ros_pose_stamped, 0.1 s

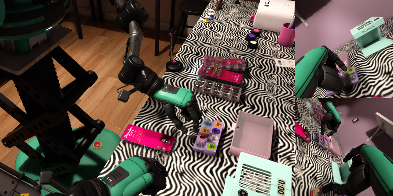R 558 -320 115, 48 32 -82, 24 85 47, 40, tips 15 9 125, 15 84 126, 6 43 74, -10 40 66, -22 40 60. L 577 -94 74, 46 -12 -88, -89 -4 -46, 6, tips 15 -31 125, 15 -61 125, 7 -44 74, -10 -40 66, -22 -39 59. Camera 658 -595 614, -28 70 -66, 93 37 0
right_pose: {position: {x: 0.5583, y: -0.3196, z: 0.1146}, orientation: {x: 0.176, y: 0.937, z: 0.209, w: 0.217}}
right_gripper: {position: 0.0395}
right_thumb: {thumb_x: 0.0151, thumb_y: 0.0092, thumb_z: 0.1245}
right_index: {index_x: 0.0151, index_y: 0.0840, index_z: 0.1256}
right_middle: {middle_x: 0.0063, middle_y: 0.0434, middle_z: 0.0742}
right_ring: {ring_x: -0.0103, ring_y: 0.0401, ring_z: 0.0663}
right_little: {little_x: -0.0216, little_y: 0.0396, little_z: 0.0597}
left_pose: {position: {x: 0.5769, y: -0.0940, z: 0.0741}, orientation: {x: -0.688, y: 0.682, z: -0.215, w: 0.123}}
left_gripper: {position: 0.0064}
left_thumb: {thumb_x: 0.0150, thumb_y: -0.0313, thumb_z: 0.1247}
left_index: {index_x: 0.0154, index_y: -0.0614, index_z: 0.1251}
left_middle: {middle_x: 0.0066, middle_y: -0.0440, middle_z: 0.0744}
left_ring: {ring_x: -0.0101, ring_y: -0.0401, ring_z: 0.0657}
left_little: {little_x: -0.0217, little_y: -0.0389, little_z: 0.0591}

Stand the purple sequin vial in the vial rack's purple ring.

right_pose: {position: {x: 0.5582, y: -0.3196, z: 0.1146}, orientation: {x: 0.176, y: 0.937, z: 0.209, w: 0.217}}
right_gripper: {position: 0.0393}
right_thumb: {thumb_x: 0.0152, thumb_y: 0.0084, thumb_z: 0.1241}
right_index: {index_x: 0.0150, index_y: 0.0845, index_z: 0.1256}
right_middle: {middle_x: 0.0063, middle_y: 0.0434, middle_z: 0.0743}
right_ring: {ring_x: -0.0098, ring_y: 0.0401, ring_z: 0.0662}
right_little: {little_x: -0.0214, little_y: 0.0393, little_z: 0.0591}
left_pose: {position: {x: 0.5683, y: -0.0967, z: 0.0734}, orientation: {x: -0.639, y: 0.724, z: -0.201, w: 0.163}}
left_gripper: {position: 0.0070}
left_thumb: {thumb_x: 0.0153, thumb_y: -0.0315, thumb_z: 0.1248}
left_index: {index_x: 0.0151, index_y: -0.0615, index_z: 0.1251}
left_middle: {middle_x: 0.0065, middle_y: -0.0440, middle_z: 0.0744}
left_ring: {ring_x: -0.0102, ring_y: -0.0400, ring_z: 0.0658}
left_little: {little_x: -0.0210, little_y: -0.0388, little_z: 0.0584}
